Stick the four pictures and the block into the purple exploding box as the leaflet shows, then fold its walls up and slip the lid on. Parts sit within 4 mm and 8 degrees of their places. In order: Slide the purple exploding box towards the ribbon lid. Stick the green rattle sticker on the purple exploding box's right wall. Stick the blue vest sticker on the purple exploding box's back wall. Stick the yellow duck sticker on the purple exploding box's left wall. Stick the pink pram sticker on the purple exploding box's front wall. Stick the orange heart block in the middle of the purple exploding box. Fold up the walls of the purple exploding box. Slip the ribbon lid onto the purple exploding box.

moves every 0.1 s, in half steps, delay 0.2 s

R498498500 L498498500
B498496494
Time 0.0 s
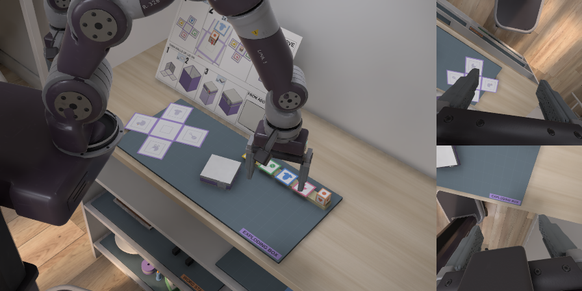C544 R529703435500600500595500470094e491587435 L420693499500600500405500530094e386577482

B493487479
B488476462
L505498489 B484469451
B483468450
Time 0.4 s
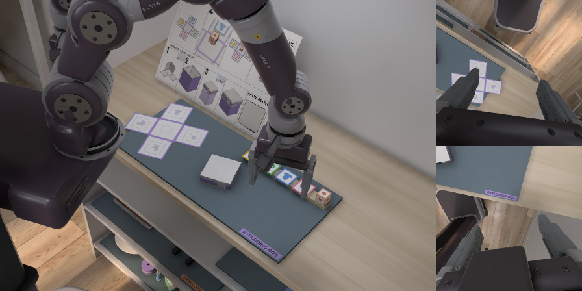C544 R531702428500600499594499466094e493587430 L425693497500600499406500534094e390577480

B486474459
B493486477
hold
hold
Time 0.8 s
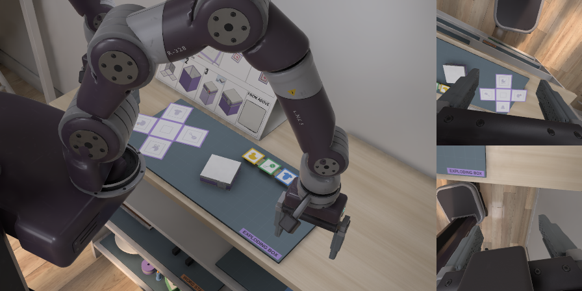C544 R541704396499600501588501453094e501587405 L444692478499600501412499547094e406577469

hold
hold
hold
hold
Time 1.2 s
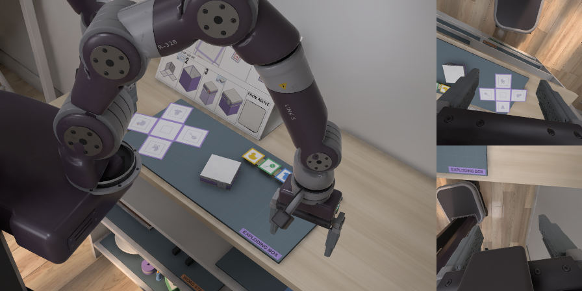C544 R539702398500600500588500453094e501587404 L442693481500600500412500547094e407577469

hold
hold
hold
hold
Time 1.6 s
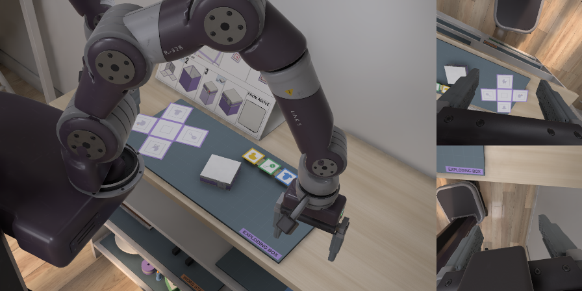C544 R540703397500600500588500453094e502587403 L443693479500600500412500547094e407577468

L502500502500502500500
L507502511504508498500
L517508531507518493500
L529514553511530489500
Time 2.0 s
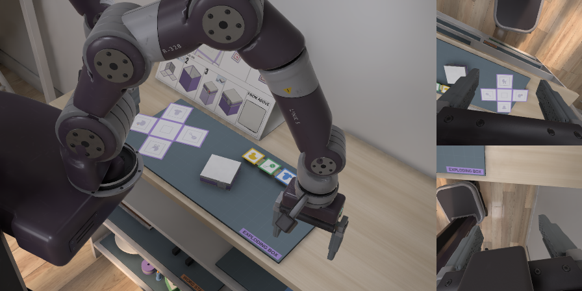C544 R540703397500600500588500453094e502587404 L444693480500600500412500548094e407577469

L541518574517540484500
L553522591522552482500
L558524605528566481500
L563526616536576480500
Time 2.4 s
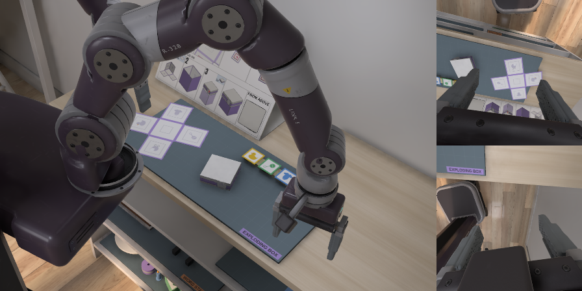C544 R539703397500600500588500453094e501587404 L452696493510599509427502569094e410580473

L564526626542586480500
L561524631548596481500
L555522629554602481500
L546520622563606482500e488570580
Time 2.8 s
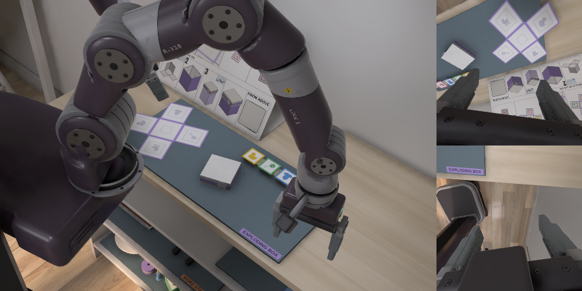C544 R540703397500600500588500453094e502587404 L466703518533592521479486597094e416589485

L530522608569608481500
L511524589573610481500
L490526565576608479500
L470528543578606474500
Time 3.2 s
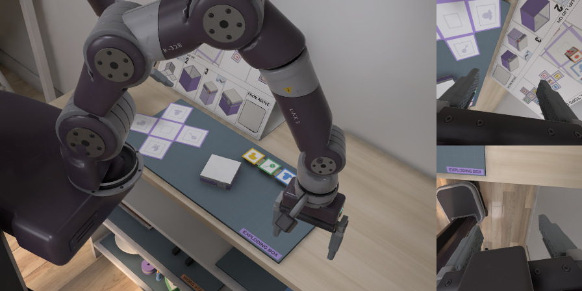C544 R540703397500600500588500453094e502587403 L475709542563575520547443568094e415604503

L450528523580604472500
L432526504579598468500
L421522491577590467500
L412518484575584465500
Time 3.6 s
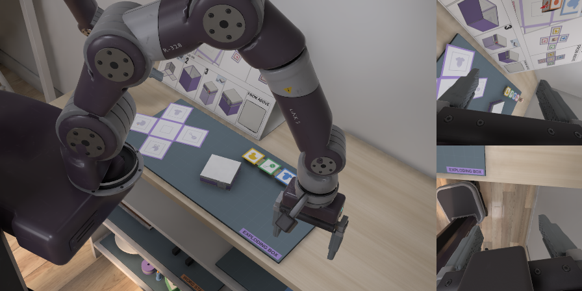C544 R540703397500600500588500453094e502587403 L468715551583555498554418479094e404622519

L406512483571578463500
L402510481567572461500
L404510483561564464500
L408508485553554467500
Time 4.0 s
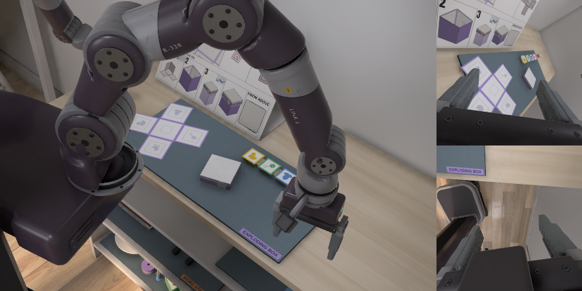C544 R540703397500600500588500453094e502587403 L450719548587540471500441419094e390637528

L414506484545548470500
L424506485540542474500
L437506488530534479500
L449504491523526484500
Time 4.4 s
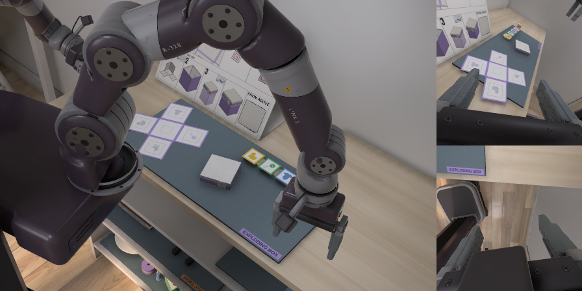C544 R539703397500600500588500453094e502587403 L431721545581535452456481412094e378647531

L463502493515518489500
L480500496508510495500
L492500497
hold
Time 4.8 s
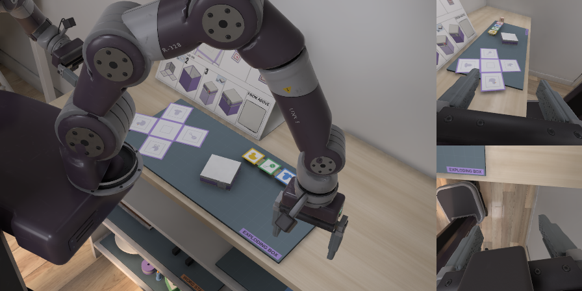C544 R539703397500600500588500453094e502587403 L421722544576534444441499419094e373651531

L498498498
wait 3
L498498498
hold
hold
R491502515500494500494 L498498498
R483508534500486500500
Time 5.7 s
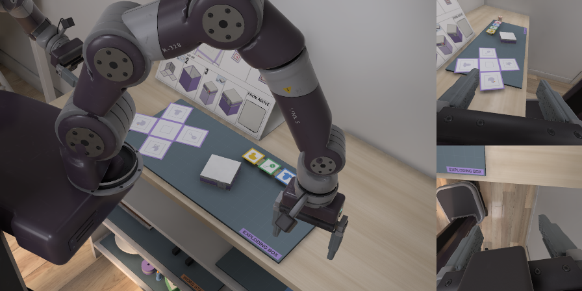C544 R539703397500600500588500453094e502587403 L420722544575534444440499420094e373651531

R472518561500476500500
R464524586500466500500
R457526599502460500500
R453526601502458500500
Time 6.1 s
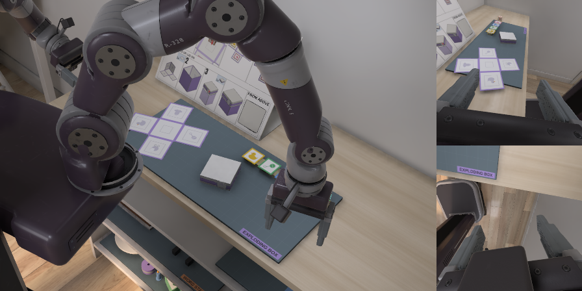C544 R534707410500600499595500469088e502588411 L420722543575534444440499420094e373651531

R452528603502458500500
R452528607502458500500
R452530607502458500500
R452530607502458500500
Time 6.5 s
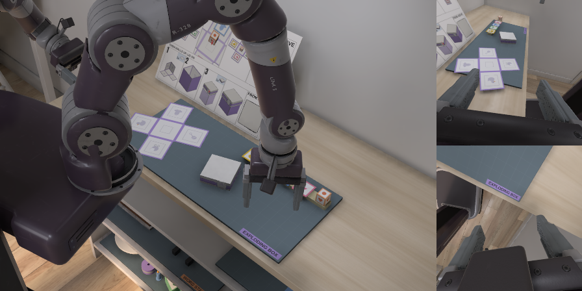C544 R526712430500600499600500496088e501590422 L420722544575534444440499420094e373651531

R452532609502458502500
R452534609504458502500
R452534609504456500500
R452532609504456500500
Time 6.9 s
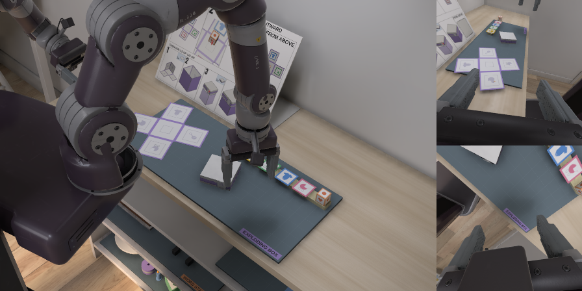C544 R516720454500600498596501528088e499595441 L420722544575534444440499420094e373650531

R452530607502458502500
R454530605502458502500
R456528605504458502500
R454528607504458502500
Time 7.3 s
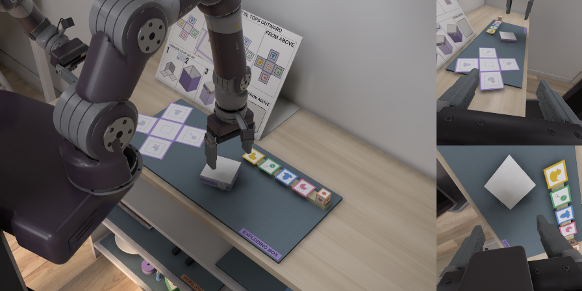C544 R506727477500600498582501557088e492603458 L420722544575534444440499420094e373650531

R454528607502458500500
R454528605502456500500
R456528605504458502500
R459528600504460502500
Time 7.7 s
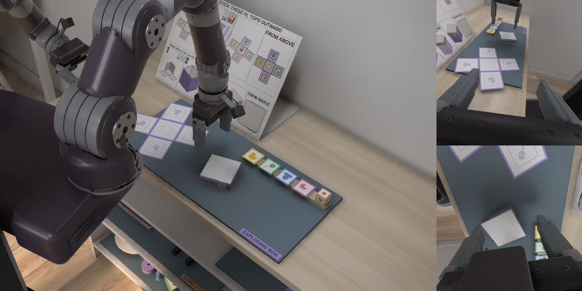C544 R496734501500600498560501580088e483612472 L420722544575534444440499420094e373650531

R469534579502468500500
R479540552502478500500
R487534527504488502500
R495522511
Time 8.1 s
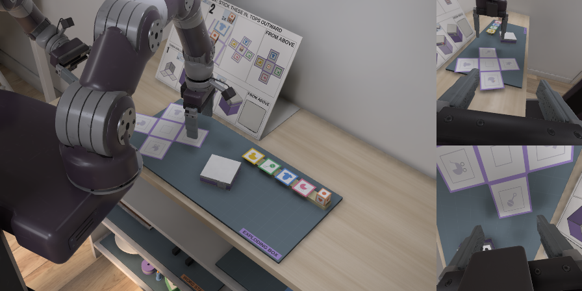C544 R489741520500600498537501593088e476625482 L420722544575534444440499420094e373650531

R500510502
hold
hold
hold
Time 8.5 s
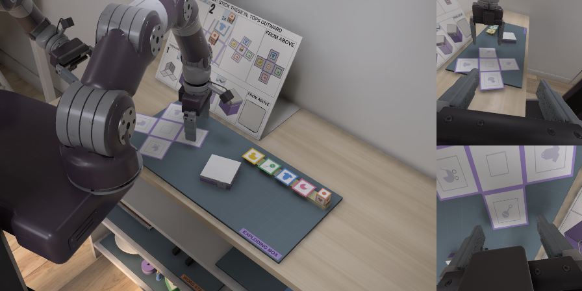C544 R487746523500600500533500594088e475631484 L420722544575534444440499420094e373650531

hold
hold
R502496496
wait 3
R500512498
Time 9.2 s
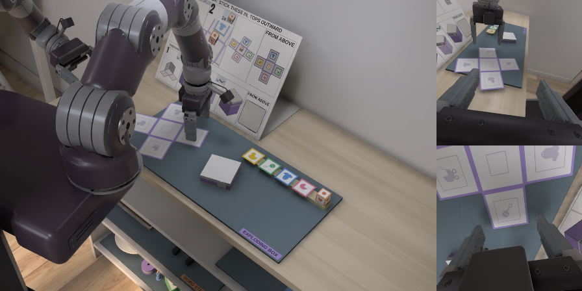C544 R488745522500600500534500594088e475631484 L420722544575534444440499420094e373650531

R498524498
R496532498
R494534501
R496526500
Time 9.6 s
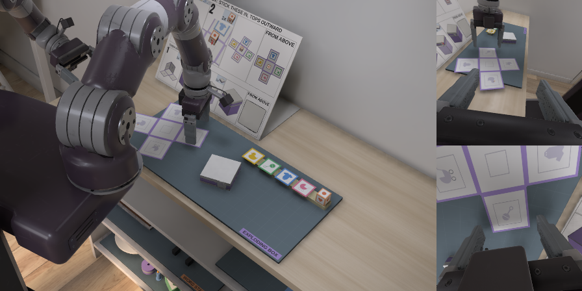C544 R487749522500600500534500594088e475634484 L420722544575534444440499420094e373650531

R500514498
hold
R500500498
hold
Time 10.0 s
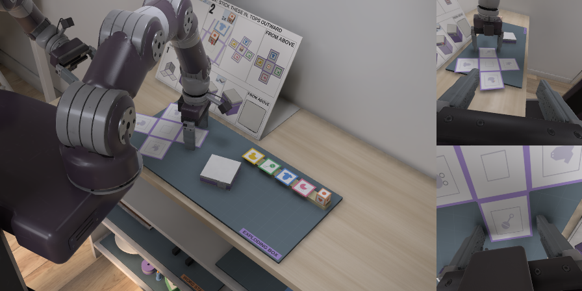C544 R487754523500600500533500594088e475639485 L420722544575534444440499420094e373650531

hold
R500498498500498500472
R500496498
R500494498500500500500
hold
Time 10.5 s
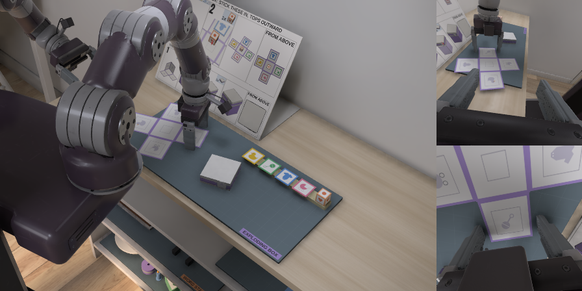C544 R487754523500600500533500594087e475639485 L420722544575534444440499420094e373650531

hold
hold
R501498492
R503498486
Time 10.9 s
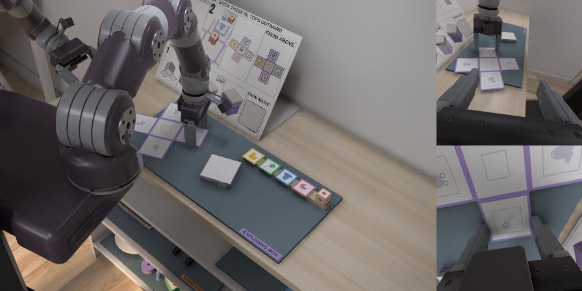C544 R487754523500600500533500594072e474638485 L420722544575534444440499420094e373650531

R507498469
R510498455
R511498449
R509500451
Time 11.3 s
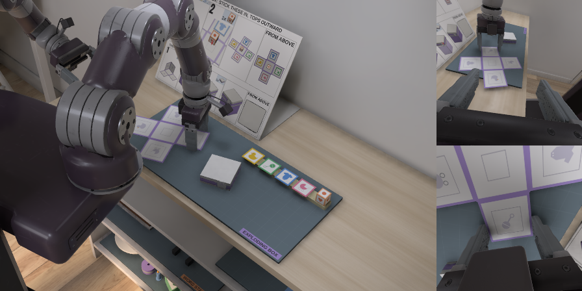C544 R488754518500600500533500594072e475637484 L420722544575534444440499420094e373650531

R507502465
R502502480
hold
hold
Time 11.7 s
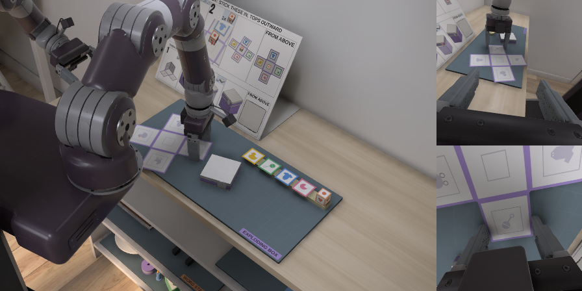C544 R489754510500600500533500594072e478634482 L420722544575534444440499420094e373650531

hold
R500498498500500500514
R502498498500500500512
hold
hold
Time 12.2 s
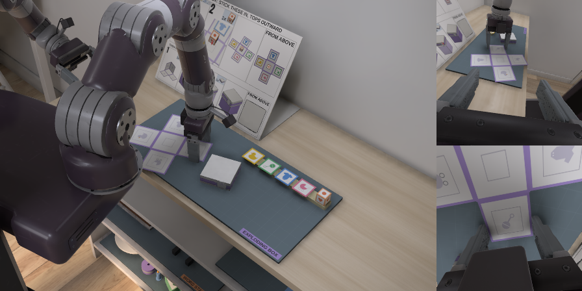C544 R489754509500600500533500594077e478633482 L420722544575534444440499420094e373650531

R500494498
R500482498
R500466498500502500500
R502448498
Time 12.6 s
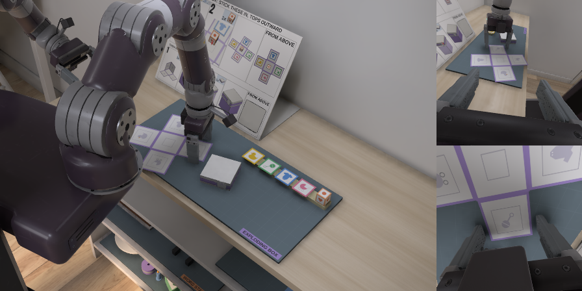C544 R489753509500600500533500594086e478633481 L420722544575534444440499420094e373650531

R517444490500504500500
R540454480500510500500
R569470469500516500500
R595484463500522500500
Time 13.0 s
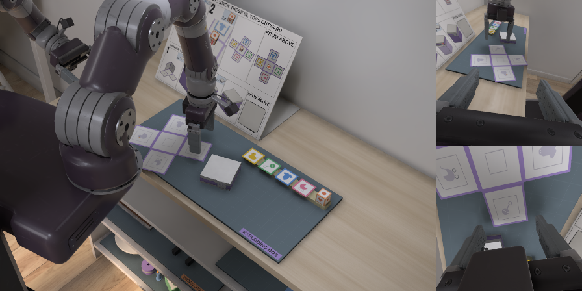C544 R493742508500600500537500593084e480622478 L420722544575534444440499420094e373650531

R606494458498526500500
R612496457498528500500
R608500457500528500500
R599508460500526498500
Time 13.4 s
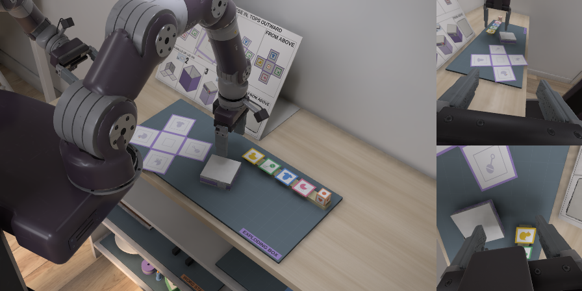C544 R512740500500600500551500586084e491622473 L420722544575534444440499420094e373650531

R579520466500520498500
R552532477500512498500
R531536487500508498500
R511530493
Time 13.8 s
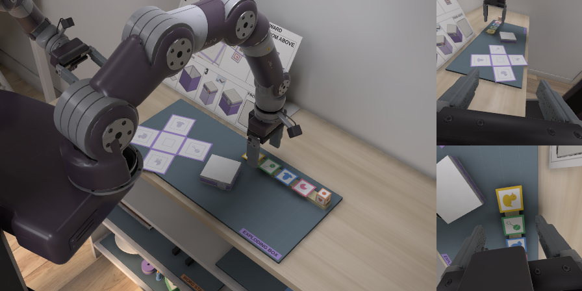C544 R532744492499600500566501575084e505629465 L420722544575534444440499420094e373650531

R502518496
R500506498
hold
hold
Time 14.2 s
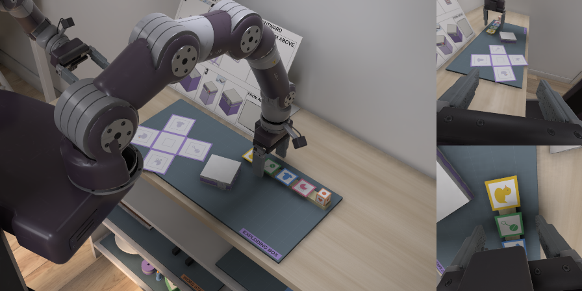C544 R534749491499600500567501574084e506633464 L420722544575534444440499420094e373650531

hold
hold
R498498500
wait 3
R498506498500500500474
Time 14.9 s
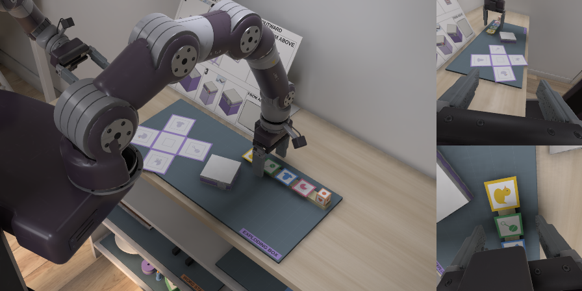C544 R534749492500600500567500574084e506634464 L420722544575534444440499420094e373650531

R500514498500502500500
R500510498
hold
hold
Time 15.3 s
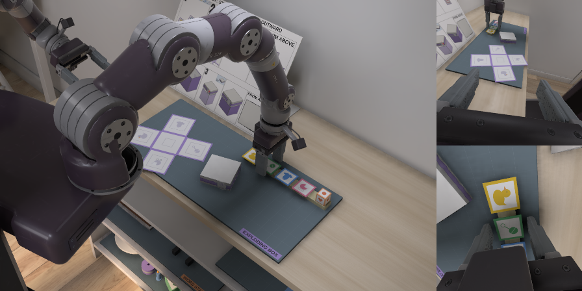C544 R534751492500600500568501574058e506635465 L420722544575534444440499420094e373650531

hold
hold
hold
R500500498500500500482
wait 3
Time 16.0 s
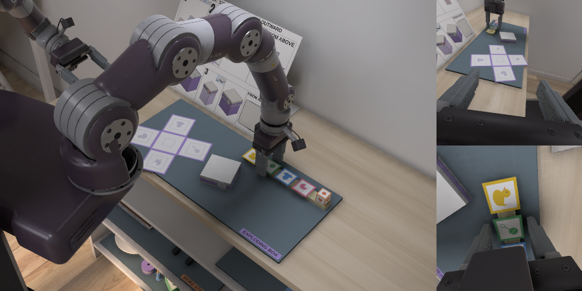C544 R534751492500600500568500574050e506636465 L420722544575534444440499420094e373650531

R498490498
R498480498
R494466501500504500500
R486454503500510500500
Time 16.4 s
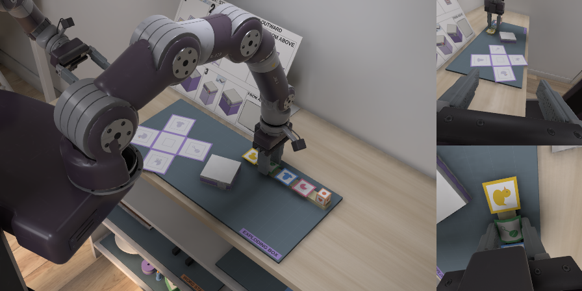C544 R534750492500600500568500574041e506635465 L420722544575534444440499420094e373650531

R463454512500524500500
R430468523500546500500
R405482533500564500500
R391494539500574502500
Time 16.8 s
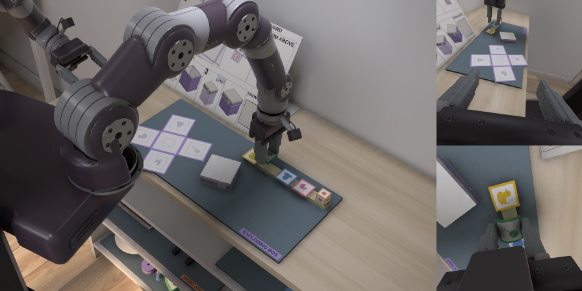C544 R530742493500600500574500567041e503627465 L420722544575534444440499420094e373650531

R385498541500578502500
R382496543500580502500
R387502541500576502500
R403514533500566502500
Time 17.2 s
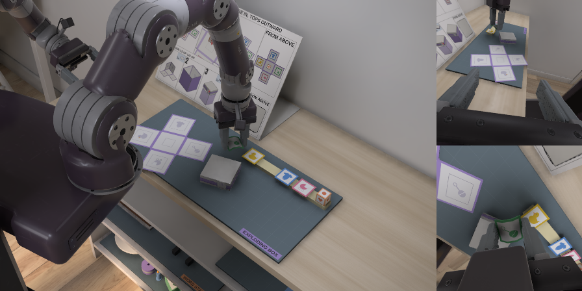C544 R508740502501600500598499520041e490621473 L420722544575534444440499420094e373650531

R428532523500548502500
R461548514500526502500
R486550505502510502500
R498540500502504502500
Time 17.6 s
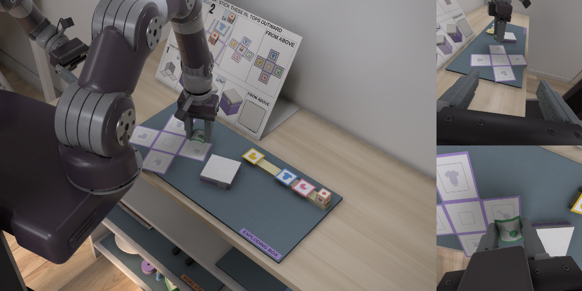C544 R487743510501600499596499472041e476624480 L420722544575534444440499420094e373650531

R500522498
hold
hold
hold
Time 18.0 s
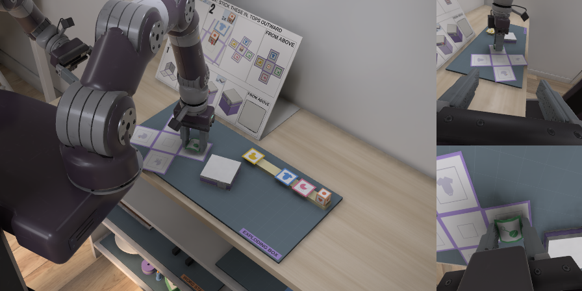C544 R486752511500600500594500467041e476631482 L420722544575534444440499420094e373650531

hold
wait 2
R502500498
hold
hold
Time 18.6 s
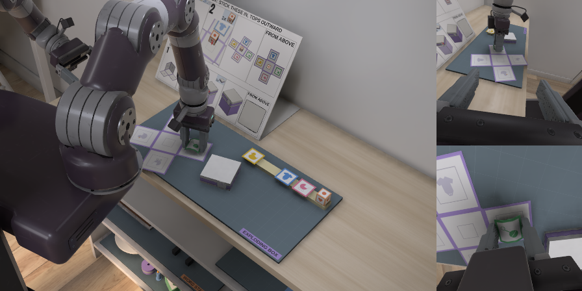C544 R486752511500600500594500467041e476632482 L420722544575534444440499420094e373650531

hold
R504502498
R506506499500498500500
hold
R502500498
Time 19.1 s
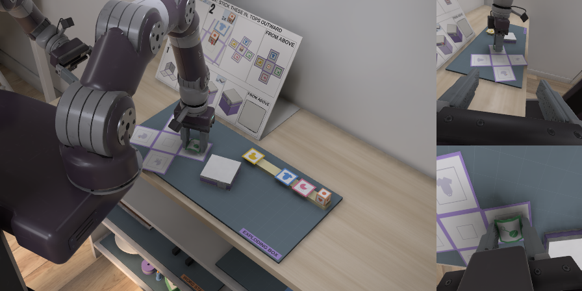C544 R486752511500600500594500467041e476632482 L420722544575534444440499420094e373650531

hold
hold
R500498498500500500516
hold
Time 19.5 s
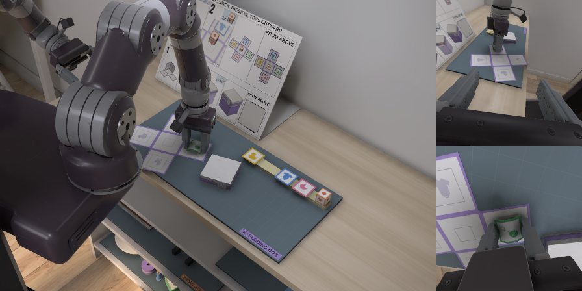C544 R487753511500600500595500468041e476633482 L420722544575534444440499420094e373650531

hold
hold
hold
R502488498
R496480498
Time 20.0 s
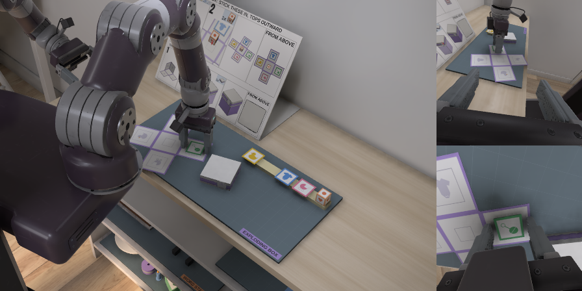C544 R487753511500600500595500468057e476633482 L420722544575534444440499420094e373650531

R471484507
R449496515
R463506512
R486512503
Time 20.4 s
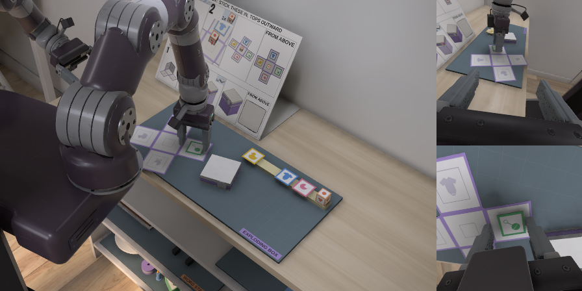C544 R484751512500600500595500468057e474630482 L420722544575534444440499420094e373650531

R498514498
R500512498
R500508498
hold
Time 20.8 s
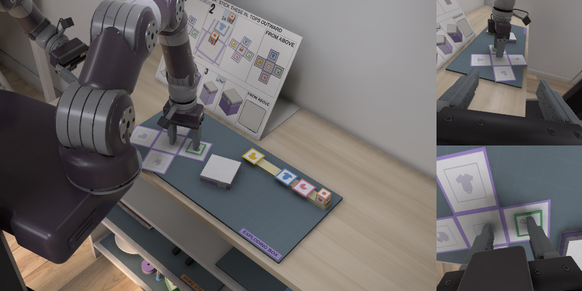C544 R479753514500600499595500468056e471633484 L420722544575534444440499420094e373650531

hold
hold
hold
R500496498500500502504
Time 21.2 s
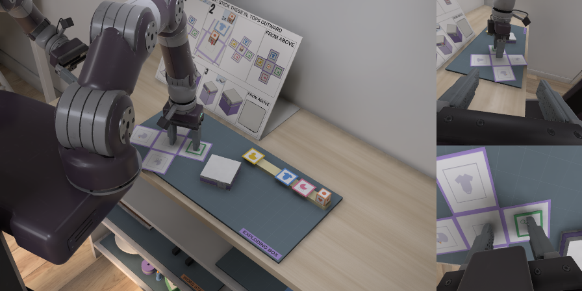C544 R479753514501600499595499468057e471633484 L420722544575534444440499420094e373651531

R500482498
R502460496502502502497
R507444491502506502500
R525446484500522500500
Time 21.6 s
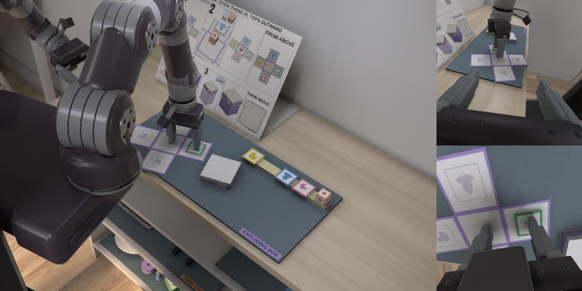C544 R479752514500600499595499468061e470632484 L420722544575534444440499420094e373651531

R548460475500542500500
R577476465500566500500
R598490456500584500500
R608496452498592500500
